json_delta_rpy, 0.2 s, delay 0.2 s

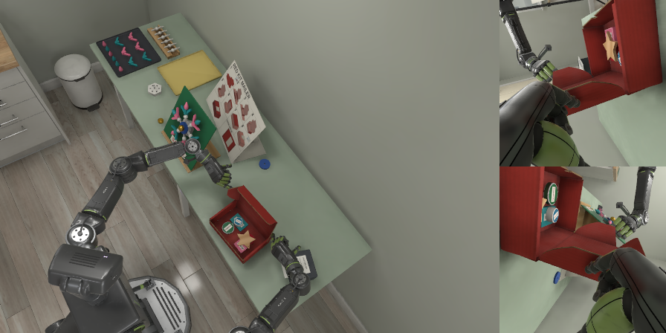R 695 -167 1025, 74 42 -53, -50 87 0, 71, tips 15 -12 123, 16 103 125, 6 44 75, -10 40 66, -21 39 59. L 666 194 1025, 76 -39 -53, 46 89 0, 70, tips 15 12 123, 15 -103 125, 6 -43 74, -10 -40 66, -21 -39 60. Base. Camera 224 -346 2444, 34 34 -88, 82 -57 10

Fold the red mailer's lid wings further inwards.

{"right": {"position": {"x": -3.2, "y": 2.7, "z": 0.0}, "rotation": {"roll": -0.1, "pitch": 0.0, "yaw": -1.3}, "grip": 0.76, "index": {"index_x": -0.5, "index_y": 1.4, "index_z": -1.2}}, "left": {"position": {"x": -5.1, "y": -3.7, "z": 0.3}, "rotation": {"roll": 0.1, "pitch": 0.1, "yaw": 3.4}, "grip": 0.74, "index": {"index_x": 0.0, "index_y": -1.6, "index_z": -1.1}}}
